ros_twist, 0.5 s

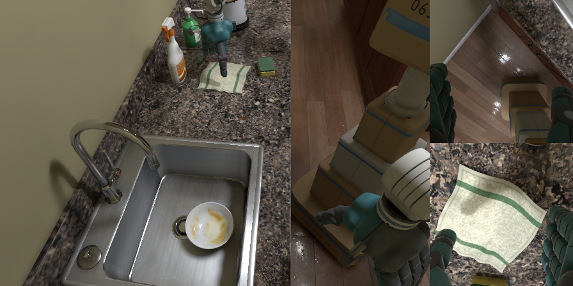R 398 -620 948, 0 0 -100, -39 -92 0, 145, tips 0 -88 181, 43 83 184, 14 83 184, -14 83 184, -43 83 184. L 652 241 1037, 0 0 -100, 0 -100 0, 156, tips 0 97 180, 43 -93 183, 14 -93 183, -14 -93 183, -43 -93 183. Camera 974 258 1650, -32 -56 -77, -81 58 -8

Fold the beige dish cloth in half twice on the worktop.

right_twist: {linear: {x: -0.017, y: -0.037, z: -0.006}, angular: {x: 0.01, y: 0.00, z: 0.59}}
right_gripper: {position: 0.124}
right_thumb: {thumb_x: 0.000, thumb_y: 0.015, thumb_z: 0.001}
right_index: {index_x: 0.000, index_y: -0.014, index_z: 0.000}
right_middle: {middle_x: 0.000, middle_y: -0.014, middle_z: 0.000}
right_ring: {ring_x: 0.000, ring_y: -0.014, ring_z: 0.000}
right_little: {little_x: 0.000, little_y: -0.014, little_z: 0.000}
left_twist: {linear: {x: 0.000, y: 0.000, z: 0.000}, angular: {x: 0.00, y: 0.00, z: 0.00}}
left_gripper: {position: 0.156}
left_thumb: {thumb_x: 0.000, thumb_y: 0.000, thumb_z: 0.000}
left_index: {index_x: 0.000, index_y: 0.000, index_z: 0.000}
left_middle: {middle_x: 0.000, middle_y: 0.000, middle_z: 0.000}
left_ring: {ring_x: 0.000, ring_y: 0.000, ring_z: 0.000}
left_little: {little_x: 0.000, little_y: 0.000, little_z: 0.000}
